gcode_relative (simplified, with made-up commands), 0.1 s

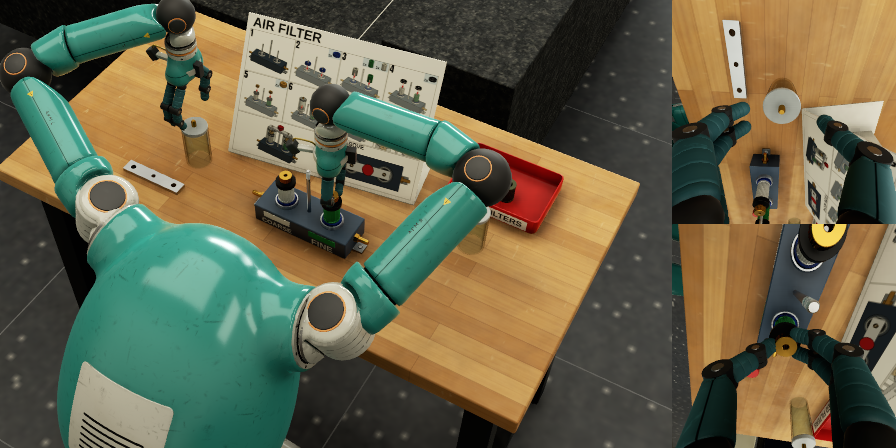R 393 -44 964, 0 0 -100, 94 34 0, 13, tips 0 -16 144, 12 14 146, -12 15 145. L 437 310 987, 0 -1 -100, 100 0 0, 74, tips 0 46 146, 12 -45 146, -12 -45 146. Base. Camera -653 -660 2337, 55 32 -77, 50 -86 0

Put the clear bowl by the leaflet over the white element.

T1 G91 G1 X-0.3 Y0.5 Z0.2 A0.0 B0.0 C-12.8 S0.0
T1 M100 (thumb) 0.0 1.9 -1.4
T1 M100 (index) 0.0 -1.8 -1.1
T1 M100 (middle) 0.0 -1.9 -1.5
T2 G91 G1 X0.0 Y0.0 Z0.0 A0.0 B0.0 C0.0 S74.9
